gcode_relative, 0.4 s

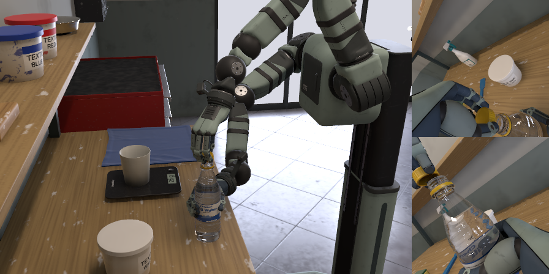R 485 317 98, 8 99 -7, 100 -8 6, 42, tips 11 9 104, 14 64 104, 1 63 106, -12 65 102. L 490 307 232, -2 1 -100, -67 -75 0, 23, tips 14 -20 104, 18 -54 105, 3 -57 106, -10 -50 102. Camera 617 1216 676, -13 -91 -40, -99 14 -1

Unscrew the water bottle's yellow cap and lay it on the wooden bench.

T1 G91 G1 X0.0 Y-0.1 Z0.0 A0.0 B0.0 C0.0 S26.8
T2 G91 G1 X8.3 Y40.6 Z-1.5 A-0.6 B0.2 C-27.9 S8.2
